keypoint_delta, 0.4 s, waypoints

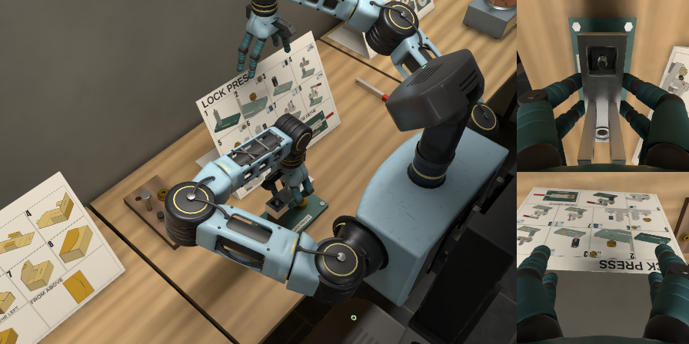R 14 820 1032, 0 100 0, -68 0 -73, 112, tips 19 -66 131, 19 66 131, -19 66 131, -19 -66 131. L 74 1037 774, 1 100 1, -73 0 69, 33, tips 19 24 130, 19 -25 131, -19 -25 130, -19 24 130. Base. Camera 1156, 0 78 63, 100 0 0

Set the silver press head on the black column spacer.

R501500500499501500499501500i500500500r500500500 L499508500512500491490500511t500477491i500536483m500536483r500466484 B500500500
